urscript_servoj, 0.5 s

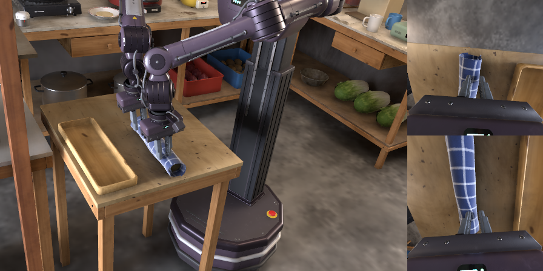R joints 84 19 -111 72 -69 9 75, 504 -97 56, -13 5 -99, 93 -34 -14, 18. L joints 86 -3 -124 44 -69 24 31, 561 58 56, -13 5 -99, 93 -34 -14, 18. Torso joints 767. Camera 1340 706 774, -70 -47 -54, -61 78 12
servoj([1.4724, 0.3288, -1.9337, 1.2651, -1.2040, 0.1588, 1.3106]) # right
rq_move(213) # right
servoj([1.4944, -0.0595, -2.1620, 0.7671, -1.2122, 0.4205, 0.5411]) # left
rq_move(213) # left
set_torso([0.767])

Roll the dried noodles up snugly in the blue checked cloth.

servoj([1.4705, 0.3130, -1.9404, 1.2153, -1.2036, 0.1744, 1.2814]) # right
servoj([1.4709, -0.1242, -2.2065, 0.6445, -1.2143, 0.4789, 0.5002]) # left
